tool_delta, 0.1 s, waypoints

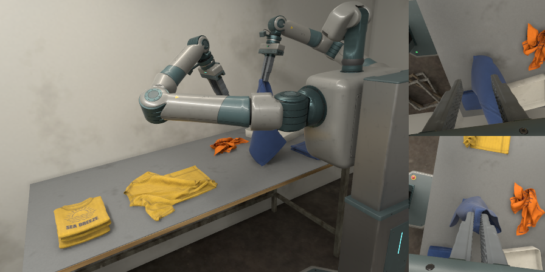R 278 234 1400, -27 95 -15, -48 0 88, 12. L 68 280 1231, 37 91 21, -49 0 87, 50. Base. Camera 665, -3 34 94, 100 8 0

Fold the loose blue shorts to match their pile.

R501500500500500500494 L500500500500500500501 B500500500
